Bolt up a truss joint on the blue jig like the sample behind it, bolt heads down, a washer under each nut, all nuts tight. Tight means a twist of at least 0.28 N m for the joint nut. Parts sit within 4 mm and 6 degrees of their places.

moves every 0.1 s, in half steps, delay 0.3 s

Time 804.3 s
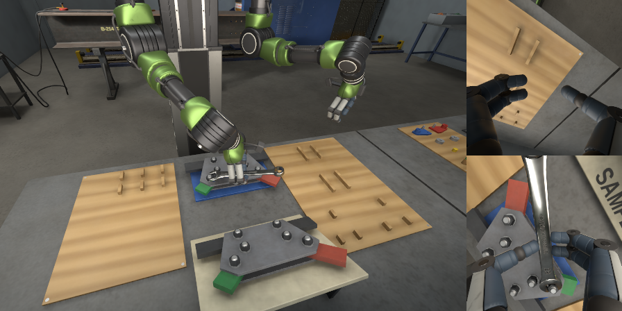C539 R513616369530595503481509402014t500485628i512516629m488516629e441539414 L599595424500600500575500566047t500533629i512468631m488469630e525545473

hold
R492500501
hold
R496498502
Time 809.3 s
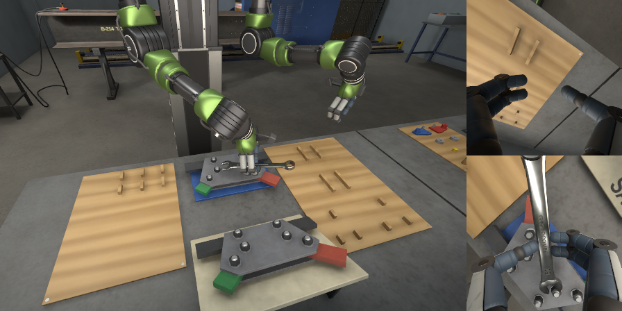C539 R522615376530595499473508404014t500484629i512515630m488516629e441540419 L599595424500600500575500566047t500533629i512468631m488469630e525545473

R483500503498494496500
R479502502
R477504501500498497500
R477504501
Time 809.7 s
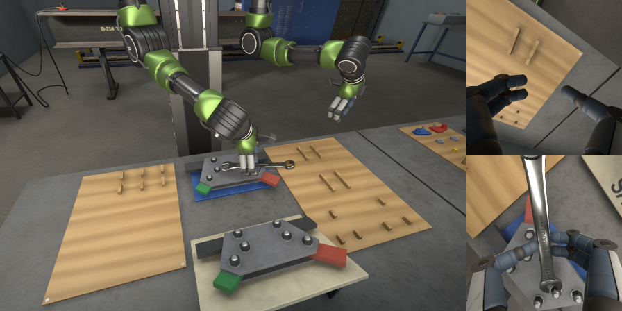C539 R522615377531595500474508404014t500484629i512515630m488516629e441540419 L599595424500600500575500566047t500533629i512468631m488469630e525545473

R479504502
R480504500
R483502500
R483502500
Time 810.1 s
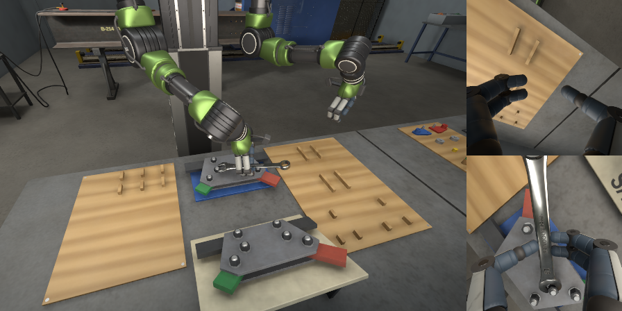C539 R518616377532595500475508404014t500484629i512516630m488516629e439541421 L599595424500600500575500566047t500533629i512468631m488469630e525545473

R484502501
hold
hold
hold
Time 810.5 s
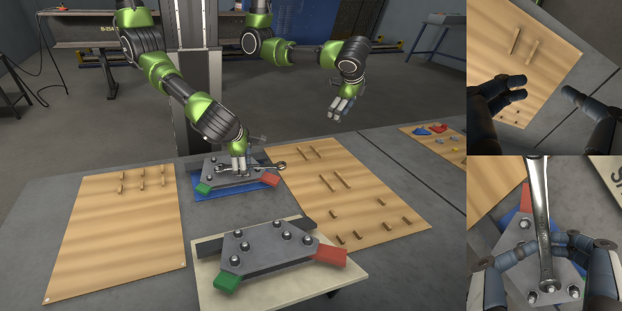C539 R516616376533595500475508404014t500484629i512516630m488516629e438541421 L599595424500600500575500566047t500533629i512468631m488469630e525545473

hold
R494500491500512500500
R491500481500524500500
R486500475500534500500
R484498471498538499500
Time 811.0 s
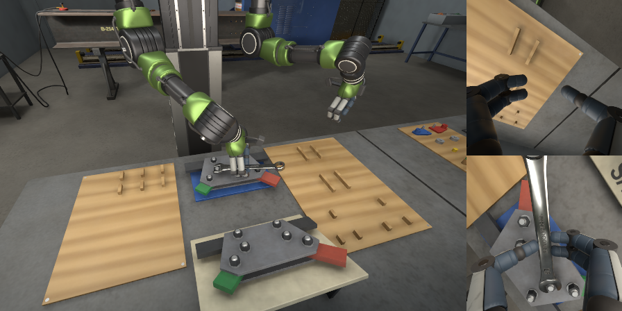C539 R515617377533595500475508404014t500484629i512516630m488516629e437542422 L599595424500600500575500566047t500533629i512468631m488469630e525545473

R481496469498540499500
R479498468498540499500
R481498474500530500500
hold
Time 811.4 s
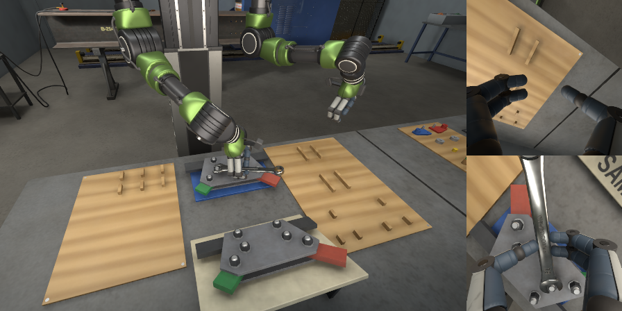C539 R514617374532595495461508408014t500484629i512515629m488516629e435542423 L599595424500600500575500566047t500533629i512468631m488469630e525545473

hold
hold
R494498495t500514492m500492496
hold
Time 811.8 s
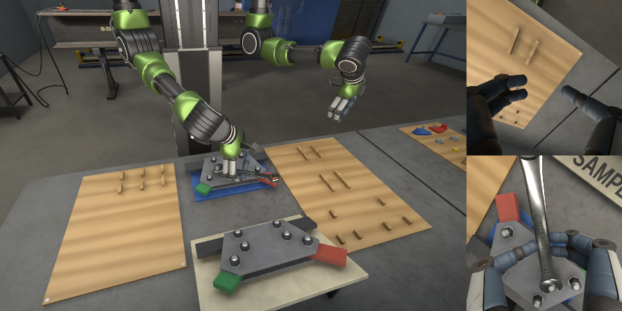C539 R513617370531595490446508416014t500483629i512514629m488515629e433543425 L599595424500600500575500566047t500533629i512468631m488469630e525545473

R494498498498498499500
R501498506498488499500
R505498513500478500500
R511498513500480500500
R513494507
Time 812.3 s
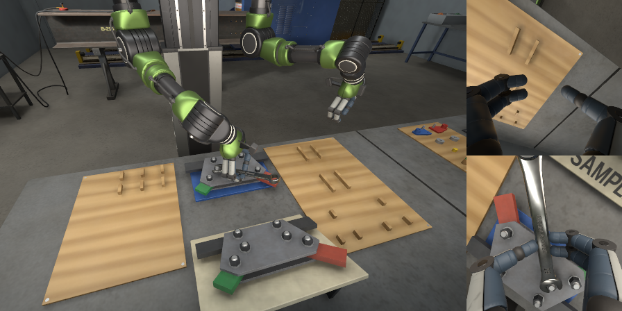C539 R512617370531595489445508417014t500483629i512514629m488515629e432543425 L599595424500600500575500566047t500533629i512468631m488469630e525545473

R516490502
R518486498
R518482498
R517478500500498500500
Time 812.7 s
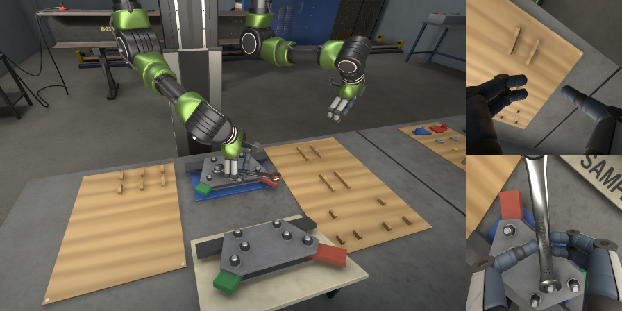C539 R514617371531595492453508412014t500484629i512515629m488515629e434543424 L599595423500600500575500566047t500533629i512468631m488469630e525545473

R513472507500494500500
R507470517500488500500
R502474538500478500500
R498480560500466500500
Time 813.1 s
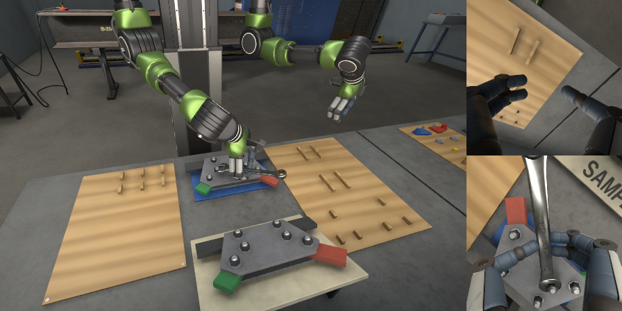C539 R517614371531595492454508411014t500484629i512515629m488516629e436542422 L599595424500600500575500566047t500533629i512468631m488469630e525545473

R500488576500458500500
R499494583500454500500
R498496585501454498500
R498498585501454498500
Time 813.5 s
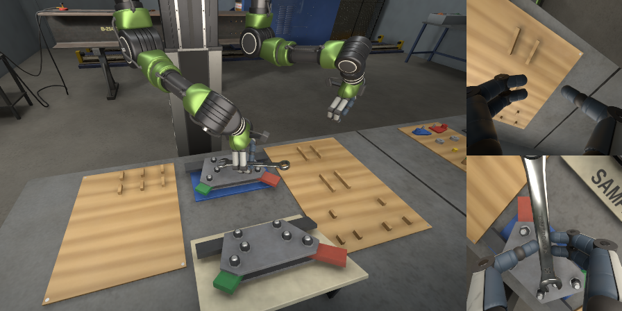C539 R518610377532595496466508406014t500484629i512515629m488516629e435543425 L599595424500600500575500566047t500533629i512468631m488469630e525545473

R498504578502456501500
R497512569502462501500
R498522548502474501500
R499526529
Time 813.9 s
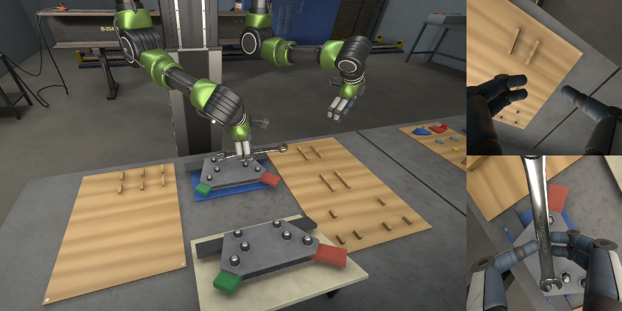C539 R518610389533594503487508401014t500484629i512515629m488516629e435543427 L599595424500600500575500566047t500533629i512468631m488469630e525545473

hold
R498510506
hold
hold
